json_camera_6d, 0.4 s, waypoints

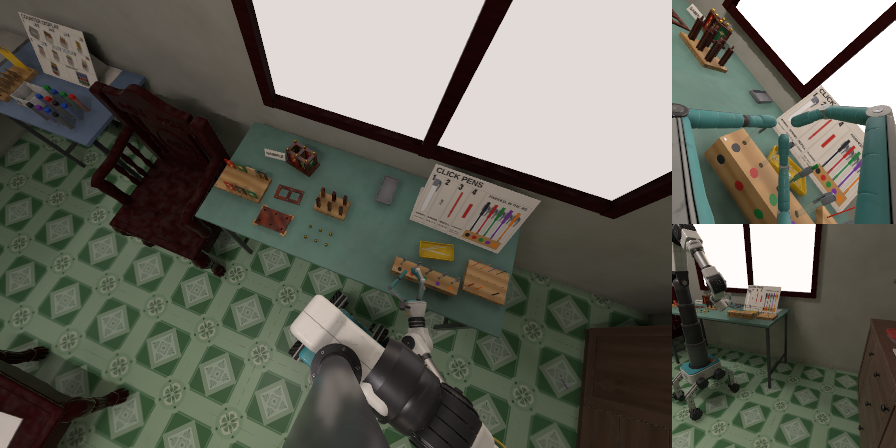R 288 157 1136, -1 -91 42, 96 -13 -24, 22, tips 0 -17 166, 15 9 167, -15 8 167. Base. Head 39 69. Camera 2038, 0 -36 -93
{"arm": {"position": [0.288, 0.157, 1.136], "rotation": [-0.274, -0.402, -0.874, 0.962, -0.126, -0.244], "gripper": 0.022, "thumb": [0.000, -0.017, 0.166], "index": [0.015, 0.009, 0.167], "middle": [-0.015, 0.008, 0.167]}, "base": [0.000, 0.000, 0.000], "head": [0.683, 1.200]}

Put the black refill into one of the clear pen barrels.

{"arm": {"position": [0.310, 0.160, 1.108], "rotation": [-0.511, -0.333, -0.792, 0.826, -0.446, -0.345], "gripper": 0.017, "thumb": [0.000, -0.016, 0.167], "index": [0.013, 0.008, 0.167], "middle": [-0.013, 0.007, 0.167]}, "base": [0.000, 0.000, 0.000], "head": [0.683, 1.200]}
